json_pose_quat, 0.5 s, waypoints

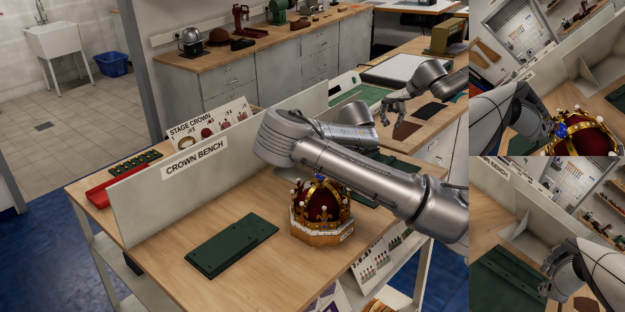R 571 -355 1100, -1 0 -100, 100 0 0, 20, tips 16 33 134, 26 69 136, 7 69 135, -11 44 71. L 589 36 1119, 9 1 -100, -100 -3 -9, 0, tips 18 -45 132, 18 -58 134, 7 -49 68, -12 -46 61. Base. Camera -81 898 1797, 68 -53 -50, -66 -74 -11
{"right": {"position": [0.571, -0.355, 1.100], "rotation": [0.003, -0.707, -0.707, 0.000], "gripper": 0.020, "thumb": [0.016, 0.033, 0.134], "index": [0.026, 0.069, 0.136], "middle": [0.007, 0.069, 0.135], "ring": [-0.011, 0.044, 0.071]}, "left": {"position": [0.589, 0.036, 1.119], "rotation": [0.035, -0.716, 0.697, -0.029], "gripper": 0.000, "thumb": [0.018, -0.045, 0.132], "index": [0.018, -0.058, 0.134], "middle": [0.007, -0.049, 0.068], "ring": [-0.012, -0.046, 0.061]}, "base": [0.000, 0.000, 0.000]}

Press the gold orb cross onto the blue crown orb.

{"right": {"position": [0.571, -0.355, 1.101], "thumb": [0.016, 0.032, 0.134]}, "left": {"position": [0.588, 0.036, 1.113], "thumb": [0.022, -0.078, 0.114], "index": [0.025, -0.025, 0.114], "middle": [0.007, -0.048, 0.068]}}
